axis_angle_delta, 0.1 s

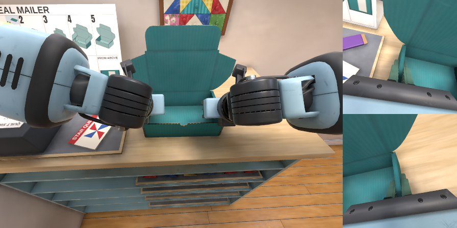R 535 -155 878, 67 -2 -74, -2 -100 1, 9. L 546 55 894, 71 -2 -70, -2 -100 1, 9. Base. Head -3 46. Camera 233 -4 1181, 70 -4 -72, -5 -100 0

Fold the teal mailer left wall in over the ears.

right position: 0.0 -0.1 0.0; rotation: -0.42 -0.91 0.02 0.6; gripper: 0.0
left position: 0.1 0.2 -0.1; rotation: 0.45 0.57 0.69 0.8; gripper: 0.4
base: 0.0 0.0 0.0
